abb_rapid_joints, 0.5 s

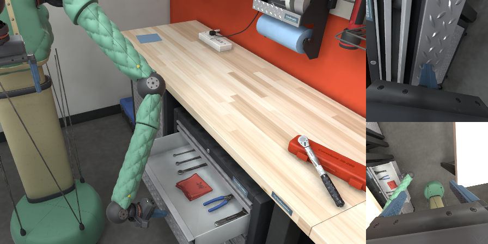R joints 96 26 -83 96 96 -99 71, 781 2 765, 0 0 -100, 0 -100 0, 110. L joints 47 30 -99 65 27 -100 60, 699 402 57, 0 87 -50, 0 -50 -87, 0. Torso joints 902. Camera 1556 49 1139, -74 38 -56, 45 89 1
T_ROB_R: MoveAbsJ [96.3,26.4,-83.2,96.2,96.2,-98.8,70.5], vmax, fine, tool0;
T_ROB_R: g_MoveTo 110.0;
T_ROB_L: MoveAbsJ [47.2,29.7,-98.7,65.5,26.8,-99.9,60.2], vmax, fine, tool0;
T_ROB_L: g_MoveTo 0.0;
Set_torso [901.5];

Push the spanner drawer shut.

T_ROB_R: MoveAbsJ [96.3,26.4,-83.2,96.1,96.2,-98.8,70.5], vmax, fine, tool0;
T_ROB_L: MoveAbsJ [47.0,35.2,-98.5,64.9,25.5,-94.5,57.8], vmax, fine, tool0;
T_ROB_L: g_MoveTo 0.2;
